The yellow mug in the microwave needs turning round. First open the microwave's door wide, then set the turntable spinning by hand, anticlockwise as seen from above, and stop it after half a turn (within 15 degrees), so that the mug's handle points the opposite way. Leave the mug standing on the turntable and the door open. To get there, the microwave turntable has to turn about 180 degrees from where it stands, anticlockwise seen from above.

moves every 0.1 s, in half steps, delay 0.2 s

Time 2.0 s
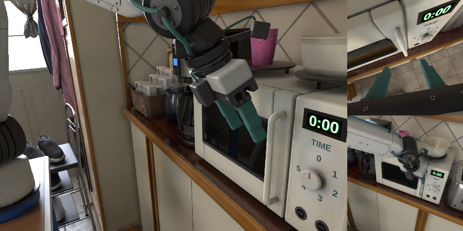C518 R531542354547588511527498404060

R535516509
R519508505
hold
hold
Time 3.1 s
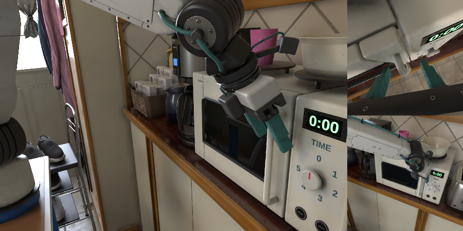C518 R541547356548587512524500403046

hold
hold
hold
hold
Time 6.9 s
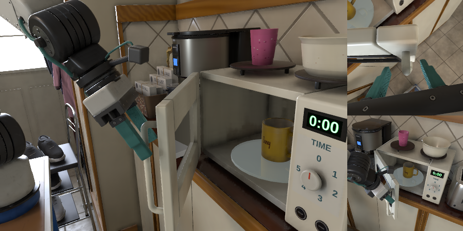C518 R486547356550587497495500400060

R490410505500496511500
R506414507500492511500
R538438512501488509500
R573472517501486503500
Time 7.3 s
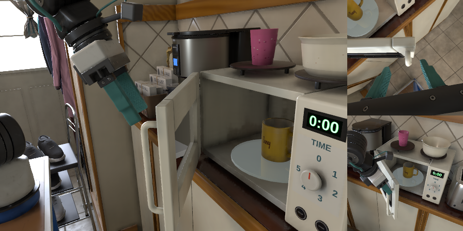C518 R483530356544590498497500400060

R595496521500484500500
R598500523500484500500
R593512520500484500500
R581532518501486498500
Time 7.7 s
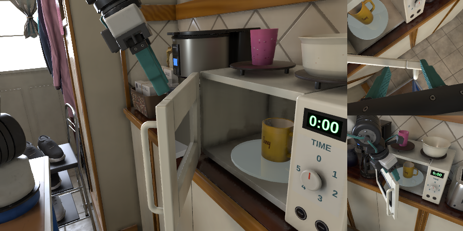C518 R497522360540591503507500400060

R548552514501492498500
R506566511
R468552516
R441524525501502498500
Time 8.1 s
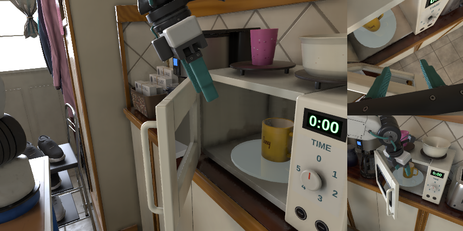C518 R513528364539592507516500401060

R425504533500510500500
R422500541500520500500
R427500545500528500500
R435500546500532500500
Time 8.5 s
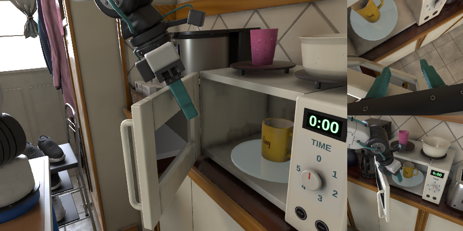C518 R503535369540591506513500401060

R441500554499528502500
R441498565499520502500
R445498571500506500500
R457500569500492500500
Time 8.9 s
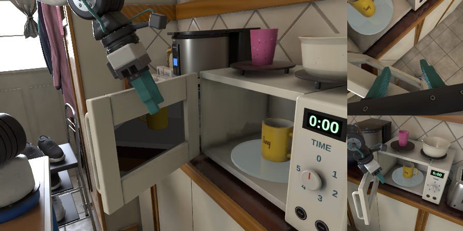C518 R488535379541591496492500400060

R469500559502486501500
R480500546502486501500
R487500534502490501500
R493502523501492503500
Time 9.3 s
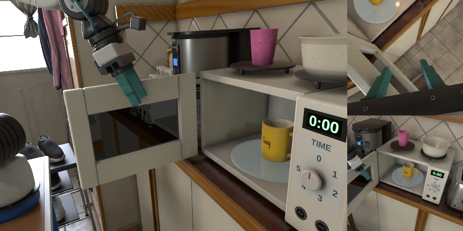C518 R478535394541591497493499400060

R502500501500492500500
R517498472501490496500
R532502450503486493500
R546508436501480492500
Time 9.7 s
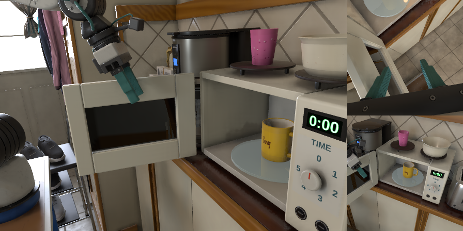C518 R477535398541591500500500400060

R559518446502476490500
R572534470502472488500
R579546489501470485500
R578552502501470485500
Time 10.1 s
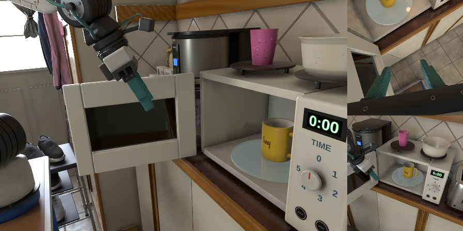C518 R486537387546589508515501401060

R570548507502472488500
R557540507502478488500
R536526505501486492500
R516510504
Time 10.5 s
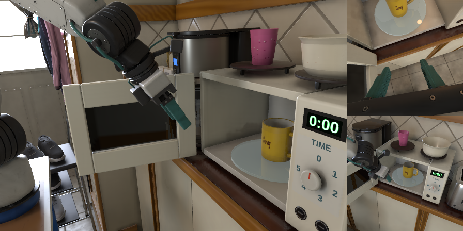C518 R503548386551584520536500407060

hold
hold
R501502503501500498460
R516512519503496497460
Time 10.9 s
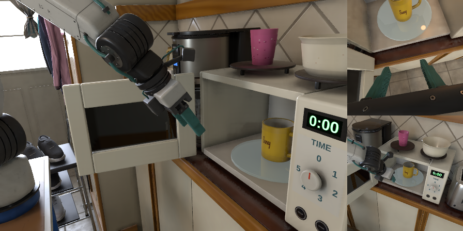C518 R508551387552582524542499409060

R534524539504494495460
R551534556505492493500
R562542567505490491460
R569548571505488491500
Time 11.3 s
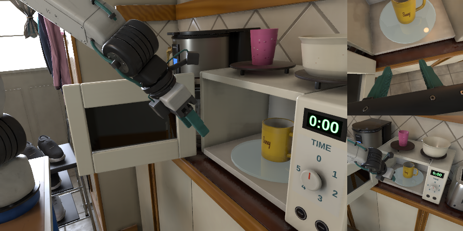C518 R512554391553581526544500410040

R569548571505490491500
R569548571504490491500
R568548569504490491500
R565548559500494494500
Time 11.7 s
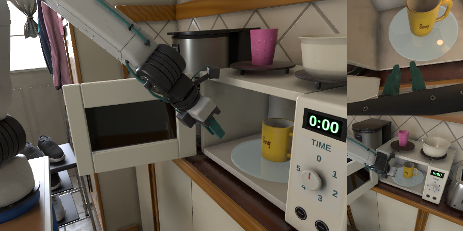C518 R526564406555576533551501414016

R562546551500496496500
R553540542
R539534528
R521526512500500500500
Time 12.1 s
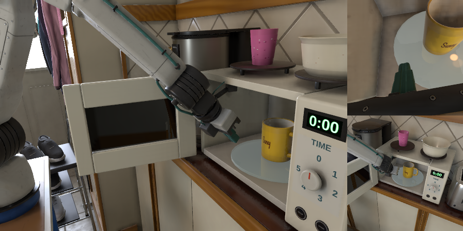C518 R541575419557574537555499417000

R507522503501500503500
hold
R500510500
hold
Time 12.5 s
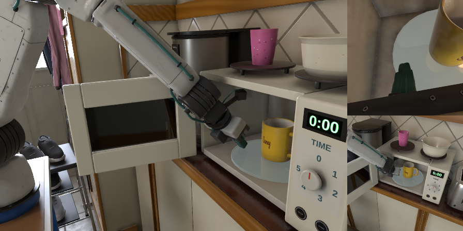C518 R546580423557574537556499417000

hold
R489506483499502502500
R479504460499506502500
R475504431499512504500
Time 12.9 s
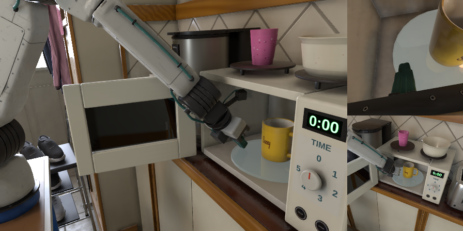C518 R546580423557573538556500417000

R483504410499516504500
R501504396498518499500
R524504393499518497500
R549504401499516497500
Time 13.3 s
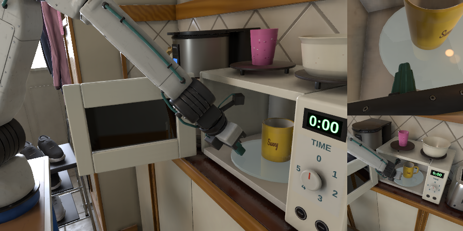C518 R541580409558574533549501413000

R569502415498514495500
R586492437497508490500
R589482457496504488500
R555480478497502490500
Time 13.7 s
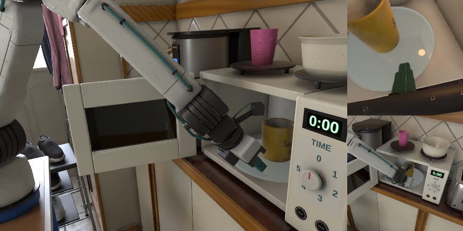C518 R551580388564573525538499408000

R515488493
R490494503
R481498506499502502500
R481498506
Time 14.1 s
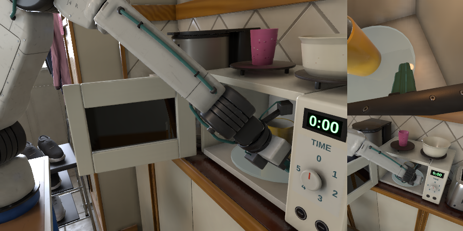C518 R563578382568569523537495407000

R483500504
R490500505
R495502502501498503500
R497514501
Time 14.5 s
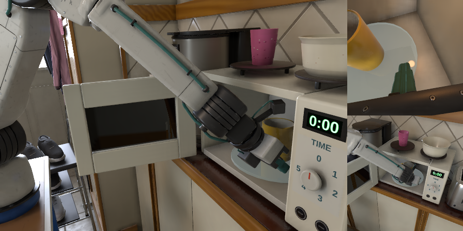C518 R559577383568570523536495407000

R498522499501500503500
R500518500
R500502500
R500488500500500500500
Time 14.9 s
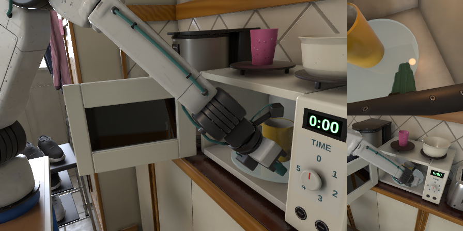C518 R558580383566571524537497407000

R500474500499500497500
R498478499
hold
R500500500
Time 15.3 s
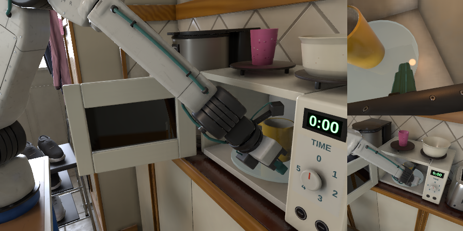C518 R558578383567570523536496407000

hold
R498498499500500500540
R481490493500500500540
R460478487500500500540
R440466483499498502540
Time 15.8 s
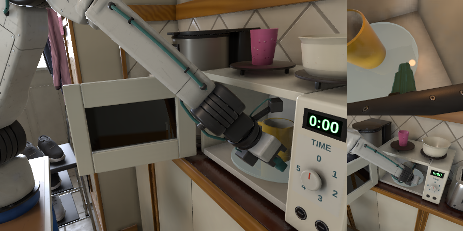C518 R557576383567570523537496407000

R428462486500496504540
R421460487501494509540
R417462492499492515540
R416460496497494518529
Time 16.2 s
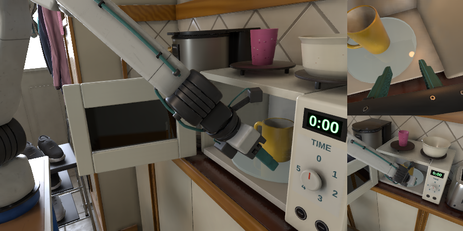C518 R544569380566571525538497408069

R416460500495496519500
R418462503493498519500
R419462505494500517500
R431466506496500511500
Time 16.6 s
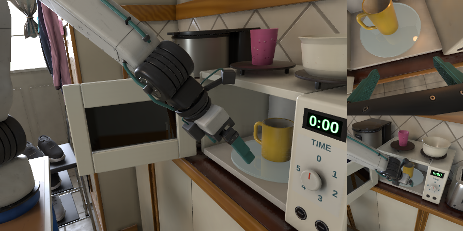C518 R525560379555580525542499409110

R449476504
R473488503
hold
hold
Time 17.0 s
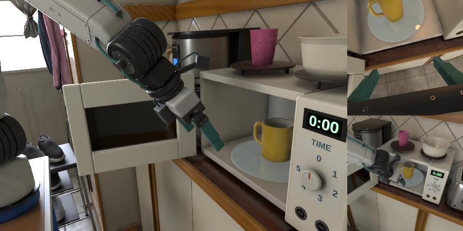C518 R512554380550583523542499409110

hold
hold
hold
hold
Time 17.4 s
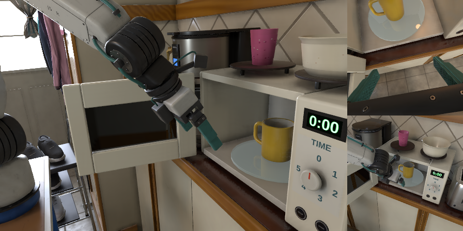C518 R512554380550584523542500409110

hold
hold
hold
hold
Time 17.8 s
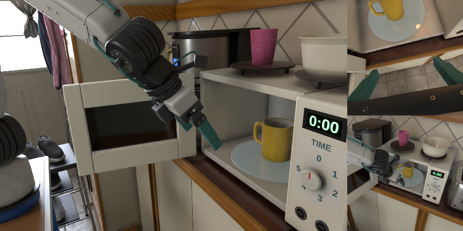C518 R512554380550584523542500409110

done
